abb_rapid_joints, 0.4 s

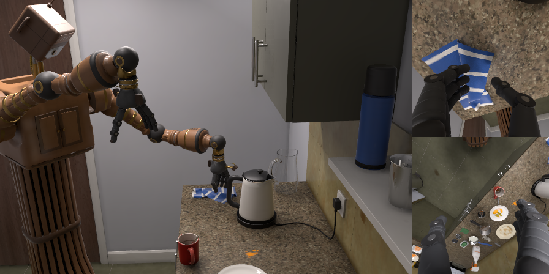R joints 111 -20 3 7 -113 -68, 681 2 556, 0 0 -100, 0 100 0, 126, tips 0 -75 145, 23 74 147, 0 74 147, -23 74 147. L joints 19 43 69 -140 94 -89, 513 586 69, 0 1 -100, 27 -96 -1, 40, tips 0 30 145, 23 -28 147, 0 -28 147, -23 -28 146. Torso joints 877. Camera 1717 -712 986, -66 67 -35, 72 70 -3
T_ROB_R: MoveAbsJ [110.5,-19.9,3.5,7.4,-112.6,-68.4], vmax, fine, tool0;
T_ROB_R: g_MoveTo 126.1;
T_ROB_R: Set_thumb [0.0,-75.3,145.1];
T_ROB_R: Set_index [23.0,73.6,146.7];
T_ROB_R: Set_middle [0.0,73.6,146.7];
T_ROB_R: Set_ring [-23.0,73.6,146.7];
T_ROB_L: MoveAbsJ [19.2,43.4,69.5,-139.8,94.0,-88.6], vmax, fine, tool0;
T_ROB_L: g_MoveTo 40.1;
T_ROB_L: Set_thumb [0.0,29.7,144.8];
T_ROB_L: Set_index [23.0,-27.9,146.5];
T_ROB_L: Set_middle [0.0,-28.1,146.6];
T_ROB_L: Set_ring [-23.0,-27.7,146.3];
Set_torso [876.6];

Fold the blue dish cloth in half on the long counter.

T_ROB_R: MoveAbsJ [111.1,-19.9,2.5,7.6,-112.2,-68.4], vmax, fine, tool0;
T_ROB_L: MoveAbsJ [23.9,40.7,64.8,-144.2,94.0,-96.3], vmax, fine, tool0;
T_ROB_L: g_MoveTo 40.3;
T_ROB_L: Set_thumb [0.0,29.8,144.8];
T_ROB_L: Set_index [23.0,-28.0,146.4];
T_ROB_L: Set_middle [0.0,-28.2,146.5];
T_ROB_L: Set_ring [-23.0,-27.8,146.2];
